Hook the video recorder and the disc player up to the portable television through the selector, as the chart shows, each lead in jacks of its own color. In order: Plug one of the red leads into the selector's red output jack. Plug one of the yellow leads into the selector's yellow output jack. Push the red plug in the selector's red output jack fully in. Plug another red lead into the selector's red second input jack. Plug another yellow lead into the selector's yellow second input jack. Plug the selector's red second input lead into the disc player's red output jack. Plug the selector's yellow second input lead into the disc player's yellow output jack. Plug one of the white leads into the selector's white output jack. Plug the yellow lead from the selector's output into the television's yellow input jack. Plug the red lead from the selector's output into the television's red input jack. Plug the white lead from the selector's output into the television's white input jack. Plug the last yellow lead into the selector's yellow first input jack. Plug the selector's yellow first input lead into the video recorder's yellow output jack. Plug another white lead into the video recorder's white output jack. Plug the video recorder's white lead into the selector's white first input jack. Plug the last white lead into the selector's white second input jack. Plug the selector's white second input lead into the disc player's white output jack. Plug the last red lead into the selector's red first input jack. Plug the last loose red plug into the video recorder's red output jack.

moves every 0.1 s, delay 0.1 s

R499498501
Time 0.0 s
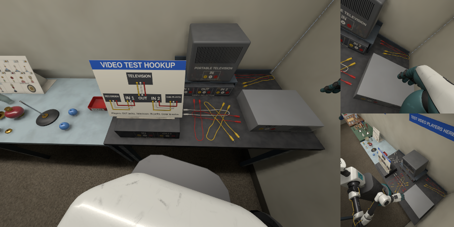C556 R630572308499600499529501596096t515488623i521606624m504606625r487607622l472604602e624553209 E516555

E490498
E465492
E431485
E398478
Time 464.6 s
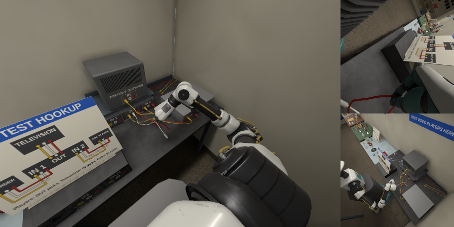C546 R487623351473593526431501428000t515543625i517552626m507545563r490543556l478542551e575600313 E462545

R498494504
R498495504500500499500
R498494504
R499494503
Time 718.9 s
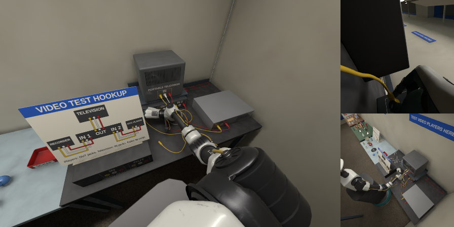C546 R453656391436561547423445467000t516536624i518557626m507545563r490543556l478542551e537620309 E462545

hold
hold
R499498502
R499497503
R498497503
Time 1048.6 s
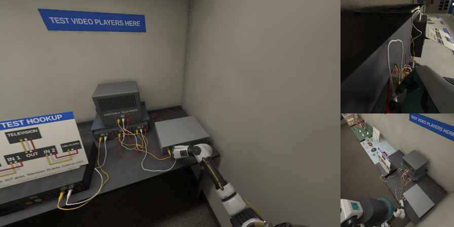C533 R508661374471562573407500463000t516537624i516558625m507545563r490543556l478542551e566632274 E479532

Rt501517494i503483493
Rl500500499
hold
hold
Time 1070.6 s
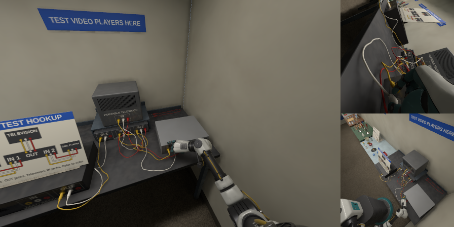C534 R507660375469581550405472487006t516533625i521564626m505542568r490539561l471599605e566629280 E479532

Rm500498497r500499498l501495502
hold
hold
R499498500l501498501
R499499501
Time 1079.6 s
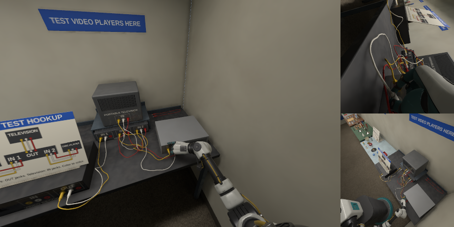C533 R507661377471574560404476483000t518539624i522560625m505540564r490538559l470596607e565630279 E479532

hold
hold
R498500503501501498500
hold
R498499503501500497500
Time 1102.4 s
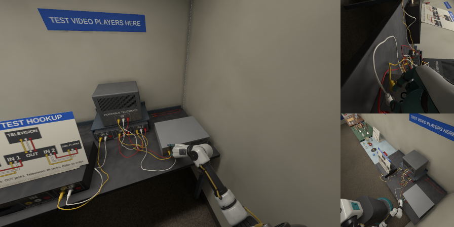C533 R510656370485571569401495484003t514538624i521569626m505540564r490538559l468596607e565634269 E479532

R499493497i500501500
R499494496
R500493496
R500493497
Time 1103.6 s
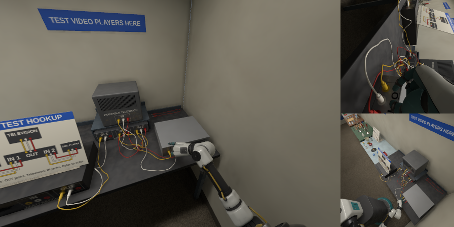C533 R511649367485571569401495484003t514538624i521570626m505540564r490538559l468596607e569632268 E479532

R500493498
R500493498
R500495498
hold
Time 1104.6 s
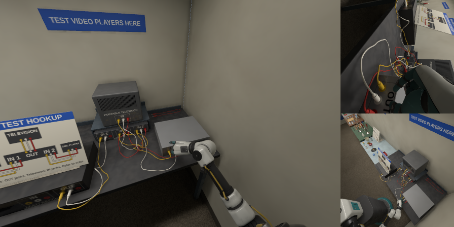C533 R511646367485571569401494485008t515533624i518569626m506541570r490539563l472578610e570632269 E479532

R503480517496512504500i498496500l504474454
R504476520495514506500l499496469
R505474523495516507500l500501491
R507477524494517508500l501500498
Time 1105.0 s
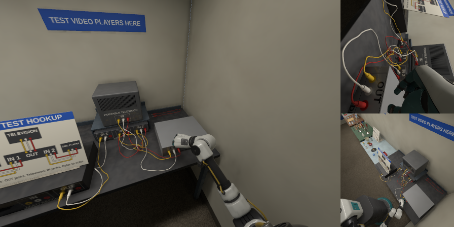C533 R513639374492575566401487503011t515529625i515566626m507543574r490540566l478539562e568631274 E479532

R508483526493517508500l501500498
R510490528492517508500
R510496530491516509500
R510499530491516509500
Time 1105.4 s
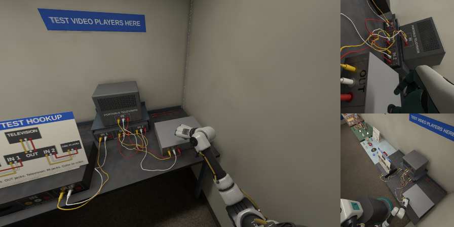C533 R517634385498581559406478527011t515529625i515565626m506543574r490540566l479539560e565629281 E479532

R510499529491516509500
R509500527491515509500
R509501526491515510500
R509502526491515510500
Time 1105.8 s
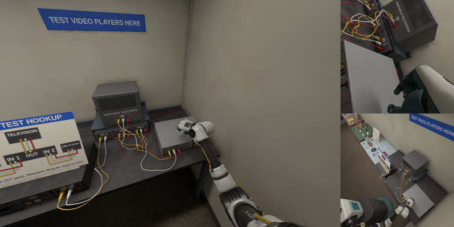C534 R521635397498588548418471549011t515529625i515565626m506543574r490540566l479538560e561626289 E479532

R509502524491514510500
R509501524491514510500
R509501522491514510500
R507501521491515510500
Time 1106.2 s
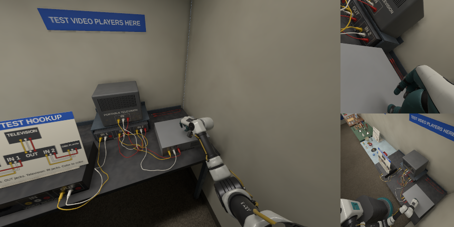C534 R525636407493593537434468568011t515529625i515565626m506543574r490540566l479538560e557622297 E479532

R507502521490515510500
R506501520491514510500
R505500519491514511500
R504499517491514511500
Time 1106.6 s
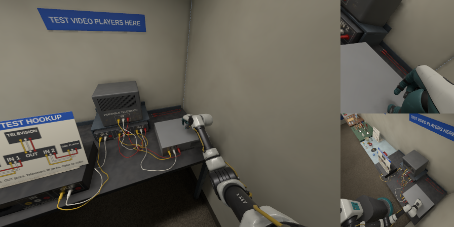C534 R528638415485596526454471584011t515529625i515565626m506543574r490540566l479538560e553617304 E479532

R504498516491514511500
R504498515491514510500
R503498514491514510500
R502498514491514511500
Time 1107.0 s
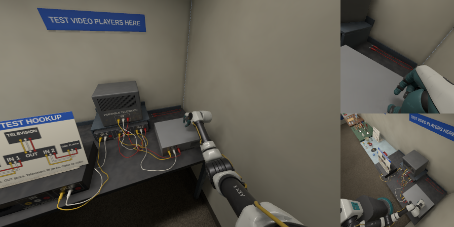C534 R529638422475595517475477594011t515529625i515565626m506543574r490540566l479538560e549611310 E479532

R501498512491514511500
R500497511491514510500
R499496508492512509500
R498496506493510508500
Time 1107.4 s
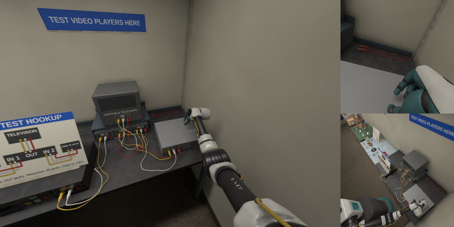C534 R529638427463592510497488599011t515529625i515565626m506543574r490540566l479538560e545603316 E479532

R499498503495508506500
R499498502497505503500
hold
R499497499500501500500
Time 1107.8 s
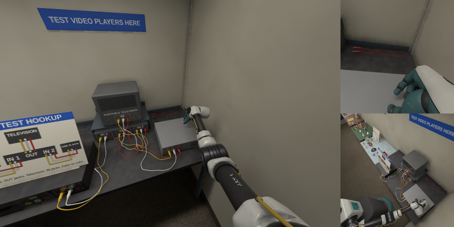C534 R529638429457590508507494600011t515529625i515565626m506543574r490540566l479538560e543599319 E479532

hold
R500498498500500500500
R500498498
hold
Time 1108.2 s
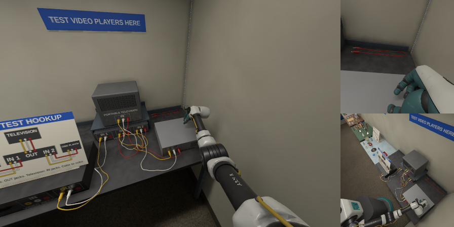C534 R529638429457590508507494600011t515529625i515565626m506543574r490540566l479538560e543599319 E479532

B504497504
B511491513
B521484525
B530478536
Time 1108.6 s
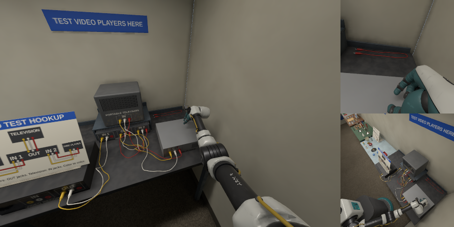C533 R529637430457590509507494600011t515529625i515565626m506543574r490540566l479538560e544598320 E479532

B538473544
B542470549
B545469552
B545469553
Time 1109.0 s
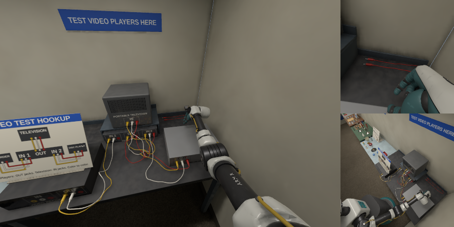C534 R529638429457590508507494600011t515529625i515565626m506543574r490540566l479538560e543598316 E479532

B542470550
B537473544
B530479536
B522485526
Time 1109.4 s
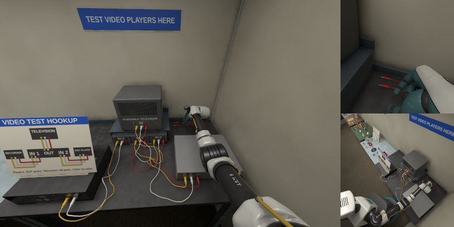C534 R528638428457590508507494600011t515529625i515565626m506543574r490540566l479538560e543598315 E479532

B512492514
hold
hold
hold
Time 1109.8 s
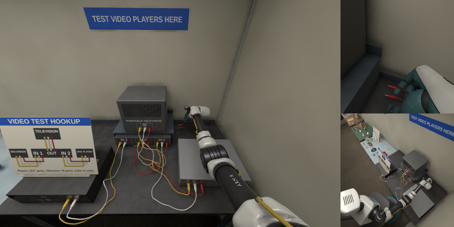C534 R528638428457590508507494600011t515529625i515565626m506543574r490540566l479538560e543599317 E479532

hold
hold
hold
hold
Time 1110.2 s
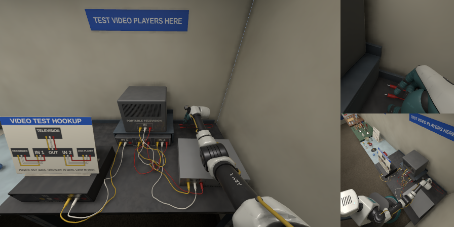C534 R529638429457590508507494600011t515529625i515565626m506543574r490540566l479538560e543598319 E479532

hold
hold
hold
R500498498
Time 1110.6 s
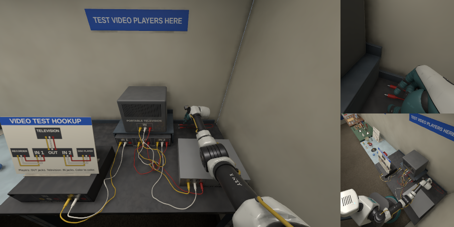C534 R529638429457590508507494600011t515529625i515565626m506543574r490540566l479538560e543598319 E479532

R502498498 B500500501
R505498497500501500500 B501499504
R509498495500502500500 B501499507
R512498494500502500500 B501498509
R515498492500502500500 B502498512
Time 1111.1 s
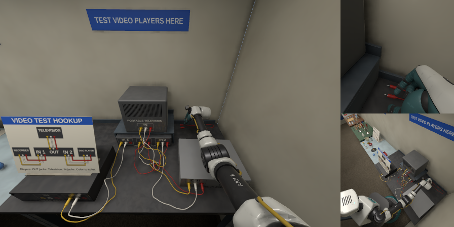C534 R531638428457590509509494599011t515529625i515565626m506543574r490540566l479538560e545600318 E479532

R518497491500503500500 B502497514
R521498491500504500500 B503497516
R523498489500504500500 B503496518
R525498488500504500500 B503496520
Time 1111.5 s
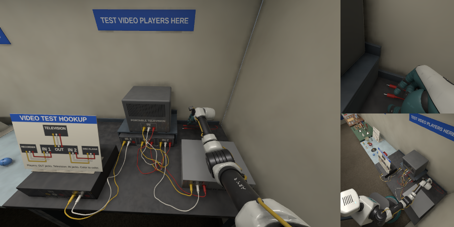C534 R538638426458590510512494599011t515529625i515565626m506543574r490540566l479538560e550604315 E479532

R527498486500504500500 B503496522
R529497485500504500500 B503496523
R529498484500505500500 B504496524
R530498484500505500500 B504495525
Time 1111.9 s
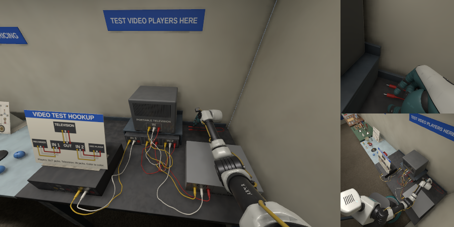C534 R549638421459590513518494598011t515529625i515565626m506543574r490540566l479538560e559608310 E479532

R530499483500505500500 B504495525
R530498483500505500500 B504495525
R530498481500505500500 B504496525
R528497481500505500500 B503496524
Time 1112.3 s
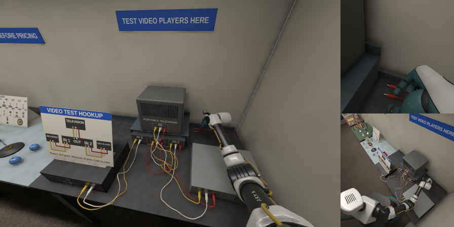C534 R562638414460590516526494596011t515529625i515565626m506543574r490540566l479538560e573611302 E479532

R526498481500505500500 B503496523
R525498482500504500500 B503495522
R524498484500504500500 B503496521
R522498485500504500500 B503496519
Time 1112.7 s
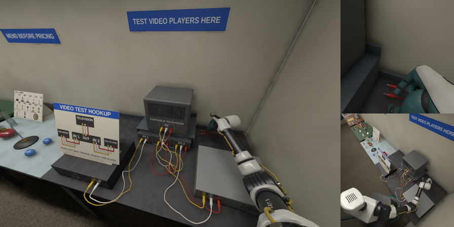C534 R572638408461590519531494595011t515529625i515565626m506543574r490540566l479538560e582610295 E479532

R519498485500504500500 B503497517
R516498486500503500500 B503497515
R513498488 B502498513
R510498490500502500500 B501498510
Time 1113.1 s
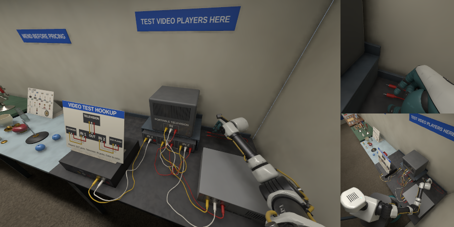C534 R580638403462590521536494593011t515529625i515565626m506543574r490540566l479538560e592606288 E479532

R508498492 B501498508
R505498494 B501499505
hold
R500498499
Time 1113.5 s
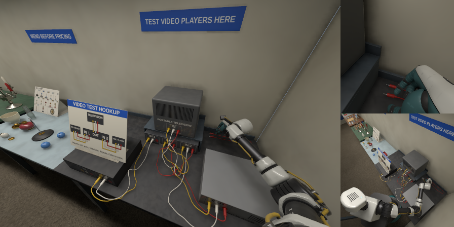C534 R584638400462590521538494592011t515529625i515565626m506543574r490540566l479538560e597603285 E479532

hold
hold
hold
R499500499
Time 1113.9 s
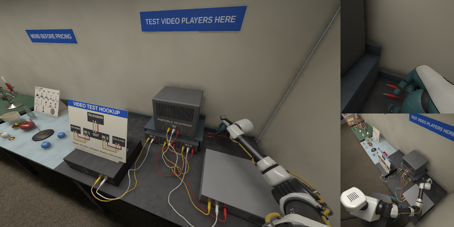C534 R584638400462590521538494592011t515529625i515565626m506543574r490540566l479538560e597603285 E479532

R499506499e500507501
R499515499e501515501
R499525499e502522501
R499526499e503523501
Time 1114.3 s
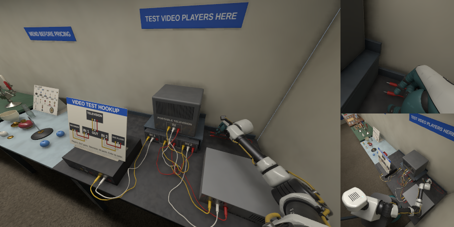C534 R584639399462590521538494592011t515529625i515565626m506543574r490540566l479538560e598602284 E479532

R499523499e504520501
R499515499e506515501
R499505499e506508501
hold
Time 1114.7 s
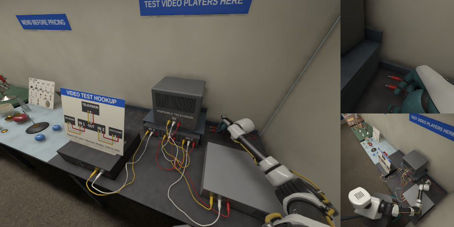C535 R585638396462590521538494592011t515529625i515565626m506543574r490540566l479538560e600600281 E479532

hold
hold
hold
hold
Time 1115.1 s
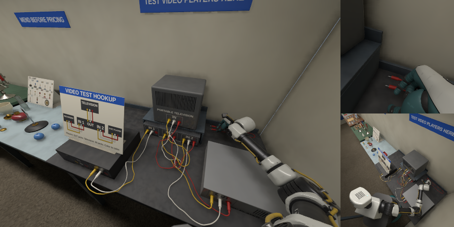C535 R586637396462590521538494592011t515529625i515565626m506543574r490540566l479538560e602600281 E479532

R501500505500499500500
R503502512500497500500
R504505520500495500500
R505507525500495500500
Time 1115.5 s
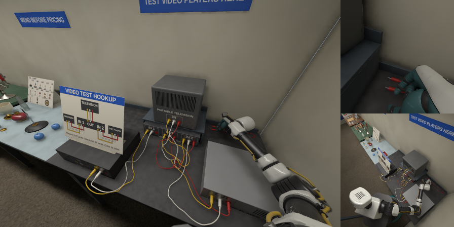C535 R587637399462590520536494593011t515529625i515565626m506543574r490540566l479538560e599601284 E479532

R505510528501495500500
R504512527501495499500
R502515520
R502516513500498499500
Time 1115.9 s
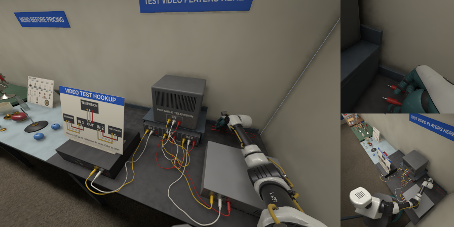C535 R588642410460590517529494596011t515529625i515565626m506543574r490540566l479538560e586604296 E479532

R502515507
R502509504
R500504500
R500500499
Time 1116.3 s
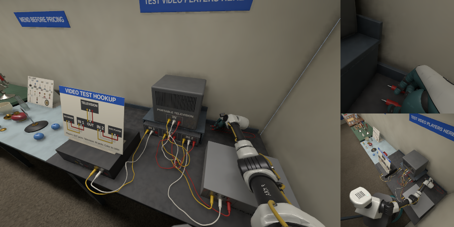C535 R589648414460590517527494596011t515529625i515565626m506543574r490540566l479538560e578601304 E479532

hold
hold
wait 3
R499497497
hold
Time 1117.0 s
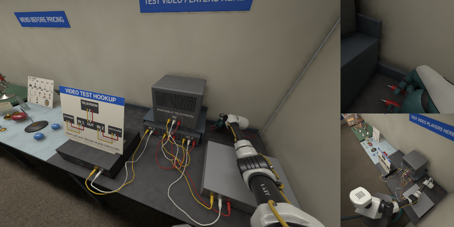C535 R589649414460590517528494596011t515529625i515565626m506543574r490540566l479538560e578601304 E479532

R499497497
hold
hold
hold
R499503498
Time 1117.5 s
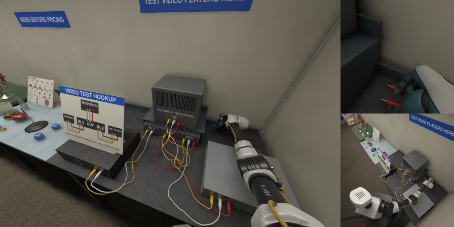C535 R589648413460590517528494596011t515529625i515565626m506543574r490540566l479538560e578602304 E479532

R500509498500499500500
R500513498
R500511498
R499507498
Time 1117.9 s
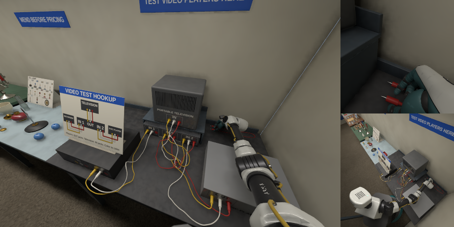C535 R590653413460590516527494596011t515529625i515565626m506543574r490540566l479538560e577601305 E479532

hold
hold
Rt499506500i501493500
hold
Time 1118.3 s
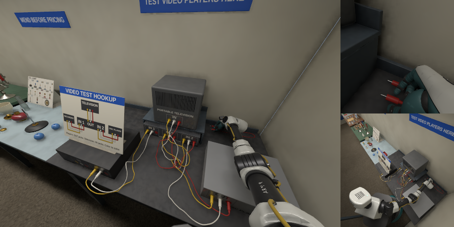C535 R590654414460590517527494596011t516529625i515565626m506543574r490540566l479538560e576601306 E479532

R499500498t499506500i501493500
Rt499506499i501493499
Rt499506499i501493499
Rt499504499i501496499
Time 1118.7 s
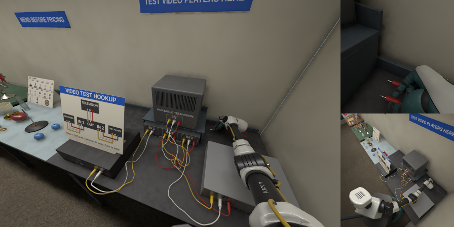C535 R590654414460590516527494596002t517533625i516557626m506543574r490540566l479538560e576600306 E479532

Rt499509497i501492497m500500499r500500499l500501498
Rt500515495i502487495m500500497r500500497l501500497
Rt500513496i502489496l501500497
Rt499508498i501493498m500500497r500500497l501500497
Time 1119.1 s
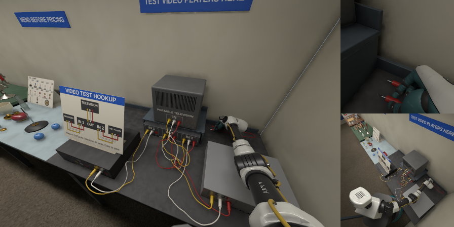C535 R590654414460590517527494596000t516535625i516555626m506543572r490540564l479539558e576600306 E479532

Rm500500497r500500497
Rm500500497r500501498l500501498
R499500497500499500500
hold
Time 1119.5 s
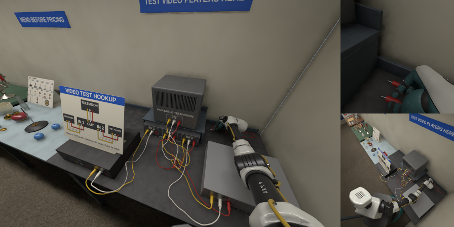C535 R590654414460590517527494596000t516535625i516556626m507543569r490540561l479540555e576601306 E479532

hold
hold
R498500495499500501500
R496500492498500501500
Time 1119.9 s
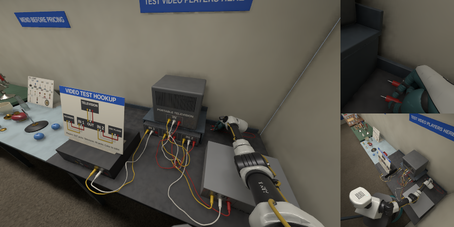C535 R590654414460590517526494596000t516535625i516556626m507543568r490541561l479540555e576600307 E479532

R495500489497500501500
R495500488496499502500
R495500486496499502500
R494499485496499502500t501508497i501491496r500501499
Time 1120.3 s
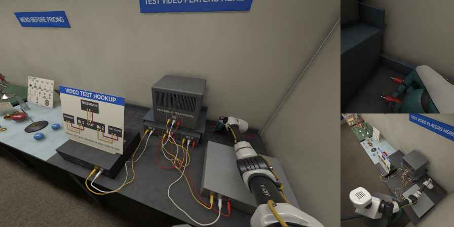C535 R588653411458590513526498597000t515536625i516556626m507543568r490541561l479540555e578602304 E479532

R494500485495499502500
R495500485495499503500i502490496m500501499l500501499
R495500487496499502500
R496499488497499502500
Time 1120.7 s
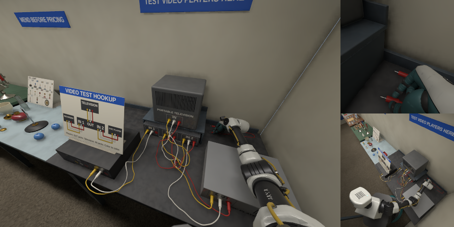C535 R587654406455589508525504597000t516535624i516556625m507544568r490542560l479541554e581604300 E479532

R497499490497499502500
R498499492
hold
R498499497499500500500
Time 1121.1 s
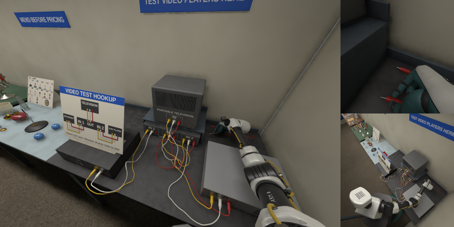C535 R586654403453588505524507597000t516535624i517556625m507544567r490542560l479541554e583605298 E479532

Rt502508498i501491498m500500499r499500499
hold
hold
hold
